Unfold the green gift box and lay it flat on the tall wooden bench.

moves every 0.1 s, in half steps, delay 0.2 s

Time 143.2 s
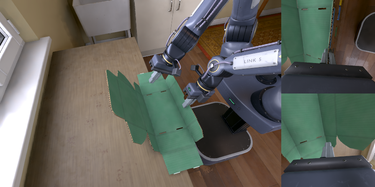C554 R508625357454588494413453483000e584525400 L544642334464593491590537523002e598533293

R516496493498496489500
hold
hold
R496508491
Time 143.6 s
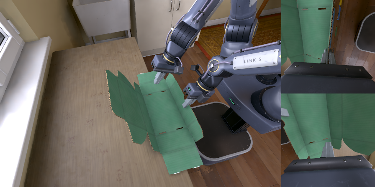C554 R512624355464593491409463481000e582526403 L544642334464593491590537523002e598533293

R490518481
R487526477500498502500
R483526476
R481526475
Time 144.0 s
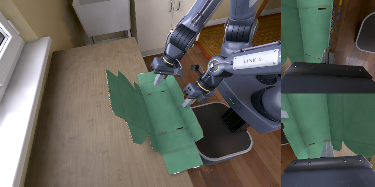C554 R511627352464593491409463481000e579528399 L544642334464593491590537523002e598533293

R478530472500498500500
R472532471
R467532474500498502500
R461530475
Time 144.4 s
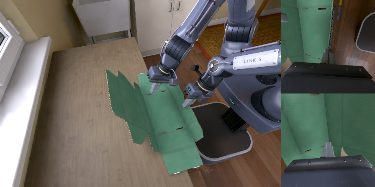C554 R506634347464593491410462479000e573533393 L544642334464593491590537523002e598533293

R460528477502498502500e471536467
R476518486502498500500 L506500501
R497506495500498498500 L510500502
R506500501499500494500 L518498504
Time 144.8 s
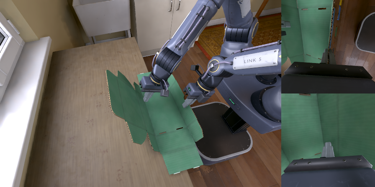C554 R498641341463592491410462478000e568540387 L544642334464593491590537523002e598533293

R510502502502500490500 L521498505
R509504504502500490500 L520498504
R510506502502500490500 L520500504
R510506502502500490500 L521500507
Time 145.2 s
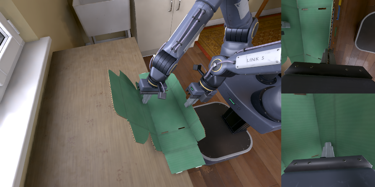C554 R499641341468594492408467477000e566541388 L547642334464593491590537523002e599532294

R512506503502500490500 L521498507
R511508505502500490500 L521498507
R511508505502500490500 L521498505
R511508505502500490500 L520500504
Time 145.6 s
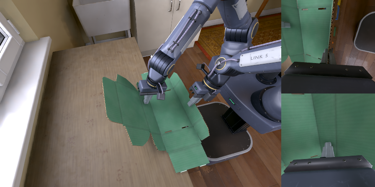C554 R501643342475597494406474477000e563543389 L551642336464593491590537523002e601531295

R513510505503500488500 L521500505
R513510505503500488500 L521500507
R514510503502500490500 L521500507
R516510504502500490500 L521500505
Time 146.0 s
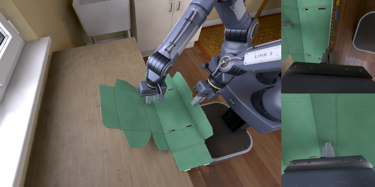C554 R503645342483598496404483476000e561545389 L555642336464593491590538522002e602530296

R516510504502500490500 L520500504
R516510504502500490500 L519500506
R518512504502500490500 L519500506
R518510504502500490500 L520500504
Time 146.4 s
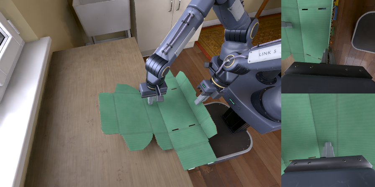C554 R506647343491600498403490476000e559547389 L559642337464593491590537523002e603529296

R518510504502500490500 L520500504
R514508503502500492500 L515500505
R510508502501500494500 L511500505
R506510501 L507500504
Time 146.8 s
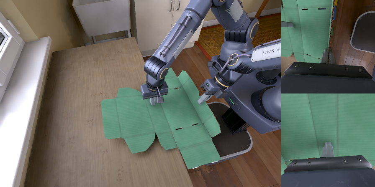C554 R509650344498600499403498476000e558548389 L563642338464593491590537523002e604528297

R504512501
R502508500
hold
hold
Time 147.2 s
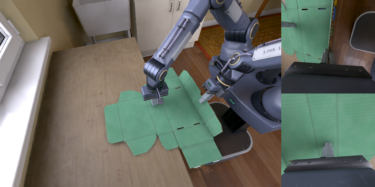C554 R510652344500600500403500476000e557549389 L564642339464593491590537523002e604528298

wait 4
R502504500 L502506500
R502508500 L502512500502502502500
L502518500
L500524500500502502500
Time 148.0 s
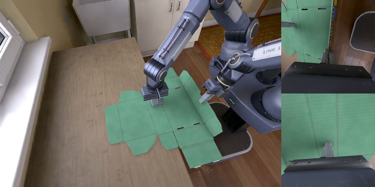C554 R510652344500600500403500476000e557549389 L564643339463593491590538523002e603528298

L500528500500502502500
L498528500499502504500
L498526500
L496526501500500502500
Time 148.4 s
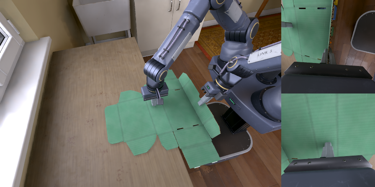C554 R510652344500600500403500476000e557549389 L564648339461592490589540522002e597531301

L494526499499500504500
L494524499
L494520499500502502500
L496516499
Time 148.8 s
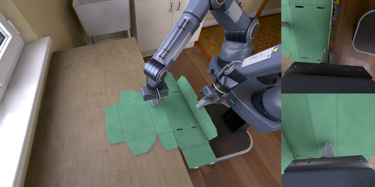C554 R510652344500600500403500476000e557550389 L563654338458590490588543522002e591535304

L498508500
hold
hold
L504492501
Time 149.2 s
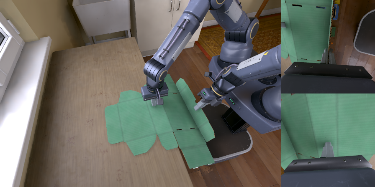C554 R510652344500600500403500476000e557549389 L562657338458590490587543522002e588537304

L506484501
L508476502500500498500
L510468502501500496500
L510464502501500496500
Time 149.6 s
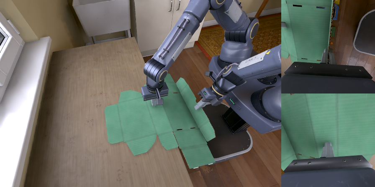C554 R510652344500600500403500476000e557549389 L562655338458590490588543522002e591534304

L508464502501500496500
L506464501501500496500
R502506502 L504466501501500496500
R502500502 L502472500
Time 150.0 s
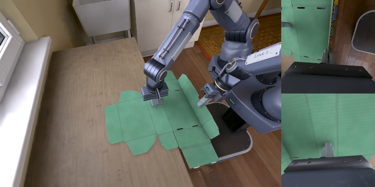C554 R510652344500600500403500476000e557549389 L564647339462592490589539522002e600529300

R502492502 L502480500500500498500
R500478508 L502488500
R500468510
R500478508
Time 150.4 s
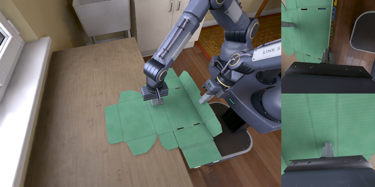C554 R510651344500600500403500476000e558548390 L564642339464593491590537523002e605527298

hold
hold
hold
R501484506 L504488501499500504500
R499470512 L506478501498500508500
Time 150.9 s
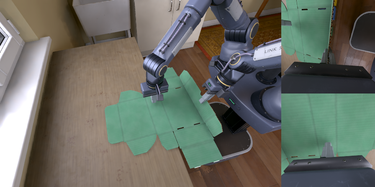C554 R509647345500600500403500476000e558547391 L564642339464593491590537523002e605527298

R499466512 L504476501497500512500
R499472512 L502480502497502512500
R497478512 L500482500498502510500
R497484514 L498484500498500510500
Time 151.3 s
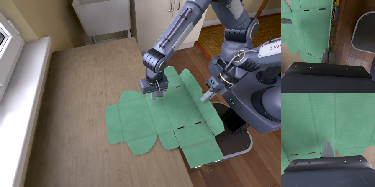C554 R509642347500600500403500476000e560544394 L565638339458590490587543522002e609525298

hold
R501496504 L502496500499500504500
L502498500
hold
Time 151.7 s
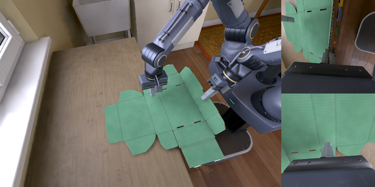C554 R508639350500600500403500476000e560543395 L564636339453588489585548521002e611524299

L500498500
R500498508 L488496497
R499498514 L473494494500500502500
R498496518 L457494490
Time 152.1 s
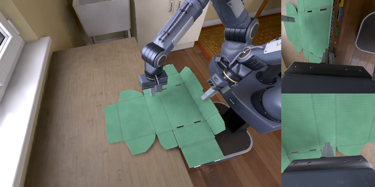C554 R508639350500600500403500476000e561543395 L564636339453587489585548521002e611524299

R498496518 L448494486499498504500
R498496516 L442500485
R499498512 L441506487500500502500
R498504508 L441510487
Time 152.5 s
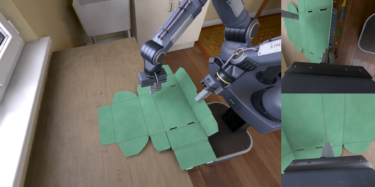C554 R508639353500600500403500476000e561542398 L554635336452587488584550521002e607526297

R501508506 L442512485
R501514504 L448514486
R501520504 L458514488
R502524502 L467512493
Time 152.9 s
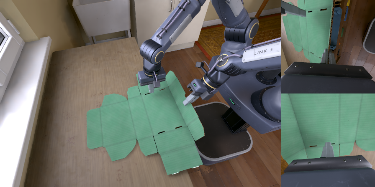C554 R507640355500600500403500476000e560543398 L540638333452587488584550521002e600530296

R503524503 L473512494
R504524501 L476510497
R502524500 L482508498
R502524500 L486506499
